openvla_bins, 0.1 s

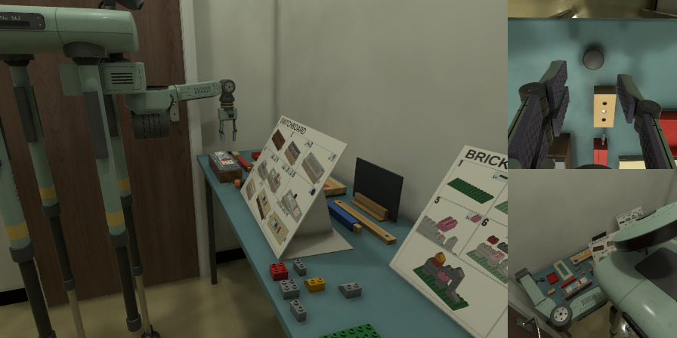R -126 -155 1525, 1 95 30, 95 -11 29, 46. Base. Camera 1184, -1 -95 -32

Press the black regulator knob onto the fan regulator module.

128 135 131 128 128 128 98 128 128 128
